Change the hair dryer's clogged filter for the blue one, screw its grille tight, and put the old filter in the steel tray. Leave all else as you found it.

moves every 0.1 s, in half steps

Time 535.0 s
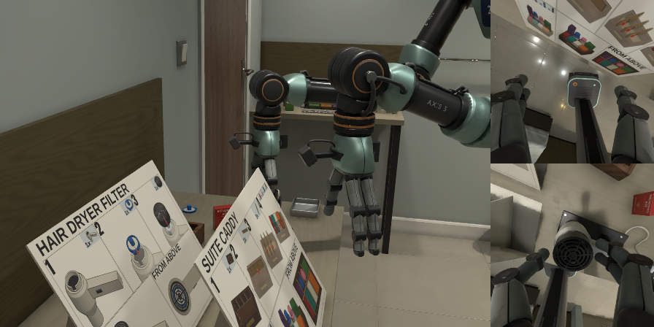C516 R516601530493600497476502597069t500456645i512542646m488543647e591543552 L543581444496600496478503598126t500575645i512426647m488426647e617543458

R502498498500498500500t500505500i500495500m500495500
Rt500505500i500495500m500495500
R502496500500498500500t500505500i500495500m500495500
R504496501500494500500t500505500i500495500m500495500
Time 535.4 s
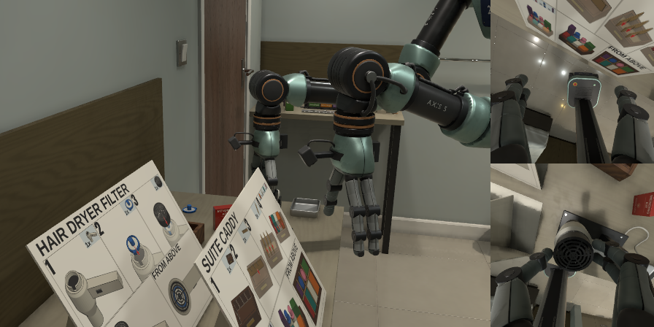C516 R516601530494600497475502597057t500463645i512536647m488537647e591542552 L543581444496600496478503598126t500575645i512426647m488426647e617543458

R504498501500484500500t500505500i500495500m500495500
R504498501500450500500t500501500i500495500m500495500
R504498501500416500500t500504500i500497500m500497500
R504498501500398500500t500514497i500490498m500491498
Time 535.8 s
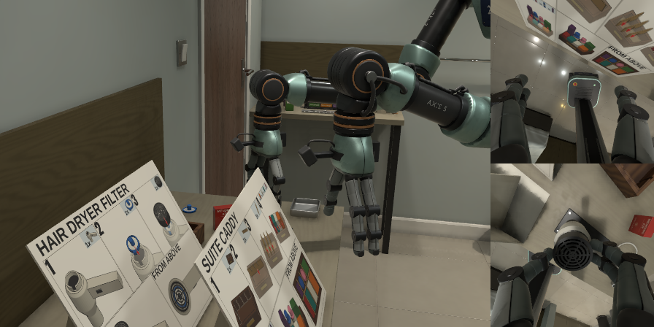C516 R517601531495600495442502581052t500464646i512534647m488533647e592543552 L543581444496600496478503598126t500575645i512426647m488426647e617543458

R504498501500396502500t500523493i500484496m500484496
R504498501500396502500t500525493i500482496m500482496
R502498502500394500500t500525492i500480495m500481495
R502498502500394500500t500524493
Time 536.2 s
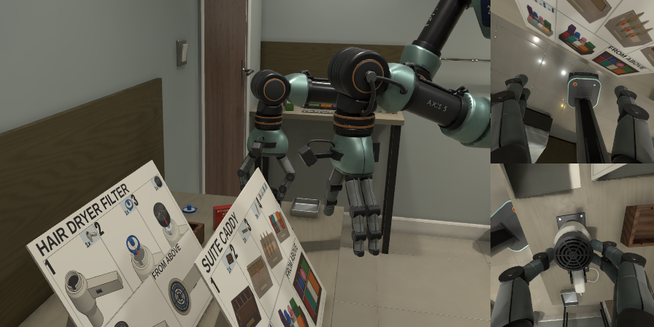C516 R517601534500600493401501515049t500467645i512533646m488533646e592543552 L543581444496600496478503598126t500575645i512426647m488426647e617543458

R502498502500394500500
R502498500500394500500
R502498500500396500500
R502498500500396500500
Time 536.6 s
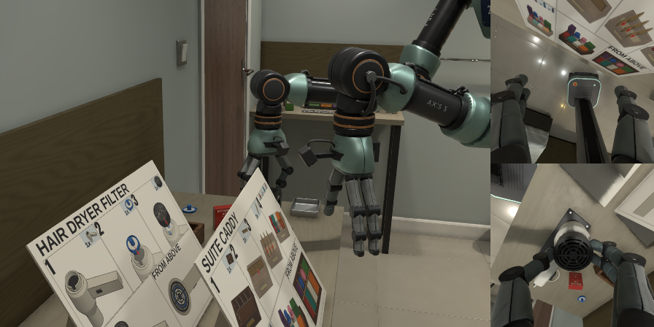C516 R515601536505600495420501440049t500467645i512533646m488533646e592543553 L543581444496600496478503598126t500575645i512426647m488426647e617543458

R502498500500392500500
R502498500500392500500
R502498500500396500500
R502498500500396500500
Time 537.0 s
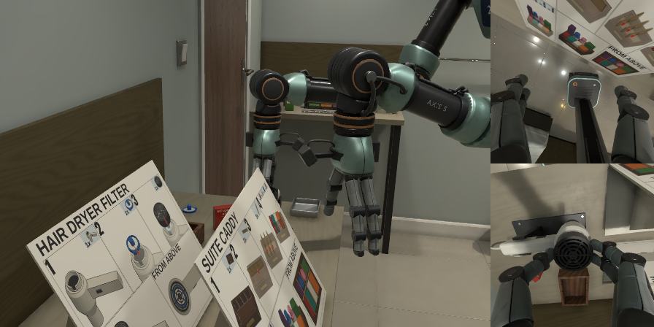C516 R513601536507600500487501401049t500467645i512533646m488533646e592543553 L543581444496600496478503598126t500575645i512426647m488426647e617543458

R502498500500392500500
R502498500500392500500
R502498500500396500500
R502498498500394500500
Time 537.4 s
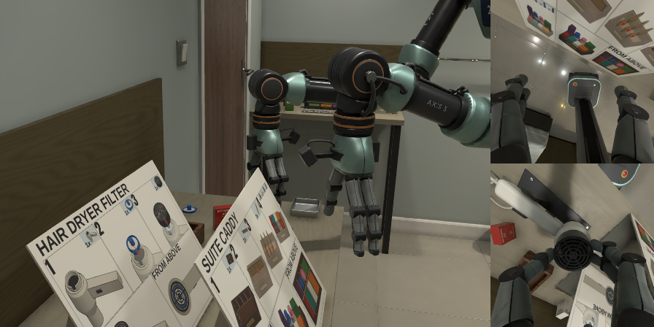C516 R511601534506600505554501416049t500467645i512533646m488533646e591542553 L543581443496600496478503598126t500575645i512426647m488426647e617543458

R502498498500392500500
R502498498500396502500
R502496498500400502500
R502492500500438500500
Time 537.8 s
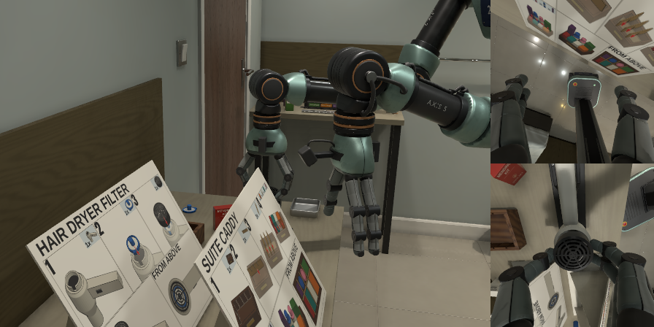C516 R511601531499600507599501488049t500467645i512533646m488533646e591543552 L543581444496600496478503598126t500575645i512426647m488426647e617543458

R502490500
R502488502
R502490500500500500500
R502494500
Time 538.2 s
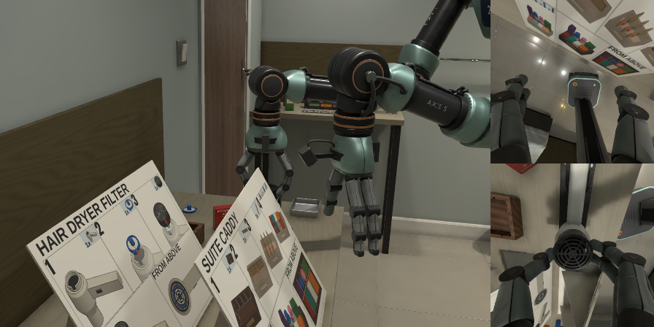C516 R511599531499600507600501498048t500467645i512533646m488531646e591542552 L543581444496600496478503598126t500575645i512426647m488426647e617543458

hold
R502496500
hold
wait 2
R508478502
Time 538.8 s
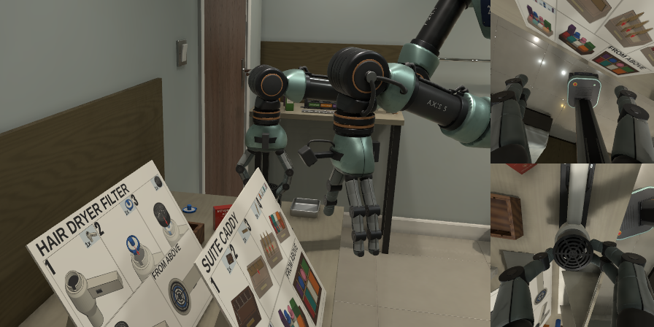C516 R511598531499600507600501498048t500467645i512533646m488532646e591542552 L543581444496600496478503598126t500575645i512426647m488426647e617543458

R520462504
R546470512
R575488521
R593504525500502500500
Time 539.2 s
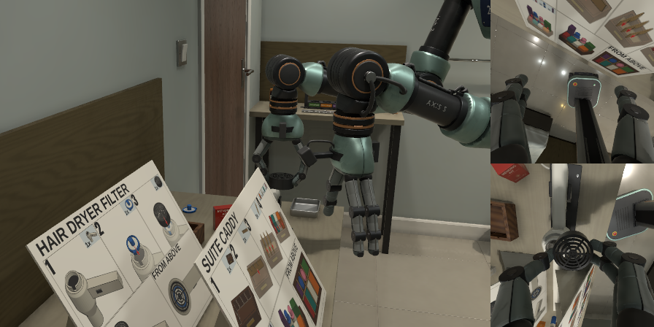C516 R523593534499600507600501497048t500467645i512533646m488532646e600546553 L543581443496600496478503598126t500575645i512426647m488426647e617543458

R597518526
R587542523500502500500
R569564519500502500500
R543582511500502500500
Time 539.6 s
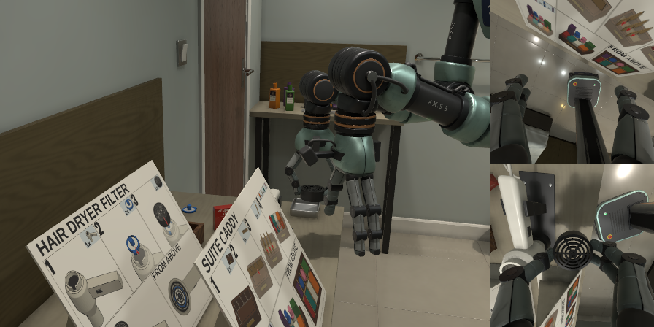C516 R540604539499600507600502496048t500467645i512533646m488532646e619552557 L543581444496600496478503598126t500575645i512426647m488426647e617543458

R520596504500502500500
R507602504500504500500
R503600503
R502590500
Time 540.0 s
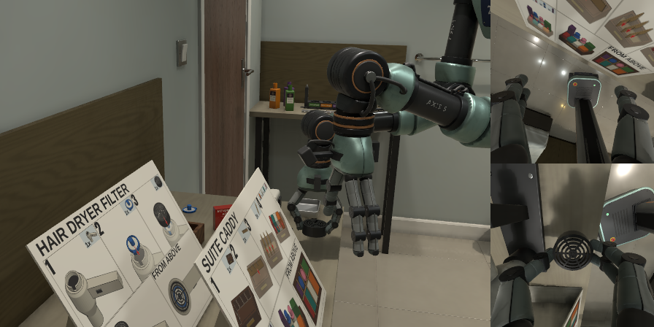C516 R541627539499600507600501494048t500467645i512533646m488532646e621552559 L543581443496600496478503598126t500575645i512426647m488426647e617543458

R502574498
R502554498
R502534498
R502522498
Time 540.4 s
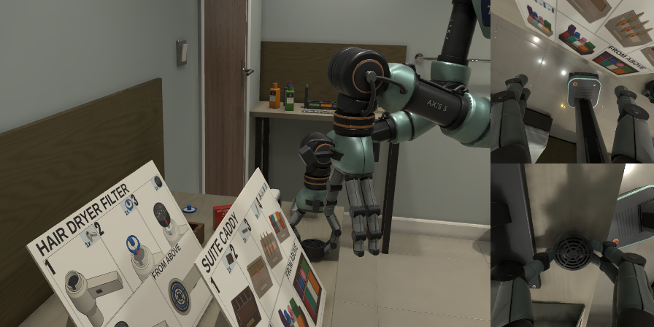C516 R541637539499600507600502494048t500467645i512533646m488532646e617552559 L543581444496600496478503598126t500575645i512426647m488426647e617543458

R504516501
R502508500
hold
hold
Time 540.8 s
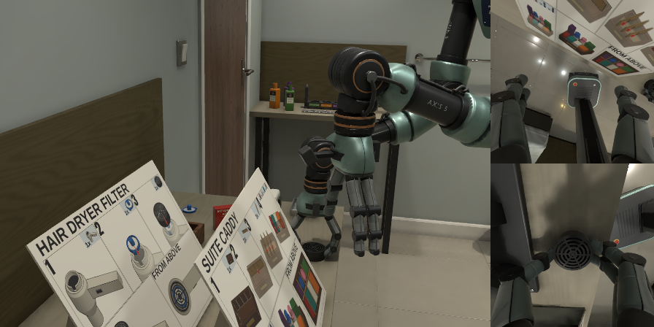C516 R541639539499600507600502494048t500467645i512533646m488531646e616552559 L543581443496600496478503598126t500575645i512426647m488426647e617543458

hold
R502500500t500512497i500490498m500491498
Rt500499500i500499500m500499500
Rt500498500i500501500m500501500
R502498500t500498500i500503500m500503500
Rt500497500i500504500m500504500
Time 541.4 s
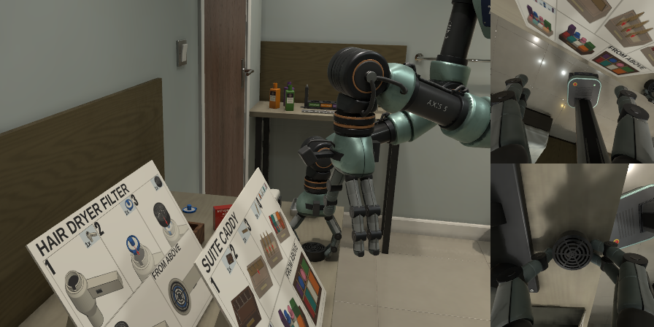C516 R541639539499600507600502494054t500464645i512535646m488534646e616552559 L543581443496600496478503598126t500575645i512426647m488426647e617543458

R502494502t500493500i500508500m500509500
R502482502t500492500m500509500
R502468500
R502460500
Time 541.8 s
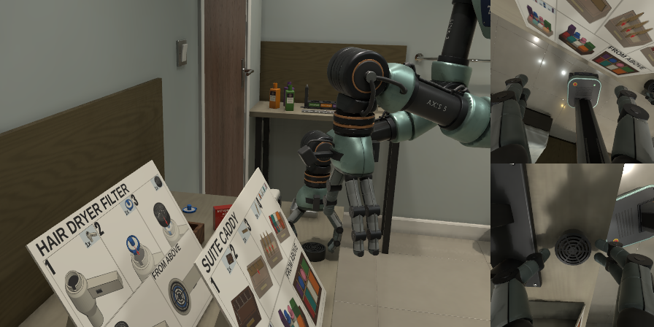C516 R541635539499600507600502494069t500457645i512542646m488542646e618552559 L543581444496600496478503598126t500575645i512426647m488426647e617543458

R502458500
R502466500
R502478500m500500501
R502488500
